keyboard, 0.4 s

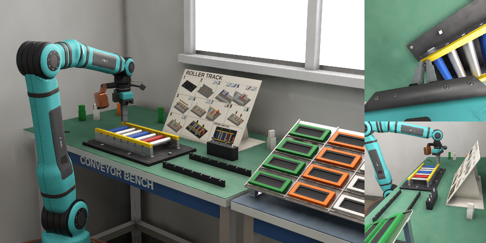R -252 607 2381, 0 100 0, 45 0 -89, 8. Base. Camera 1508, 0 25 97, 100 1 0

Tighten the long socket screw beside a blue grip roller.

> d1 e48 x8
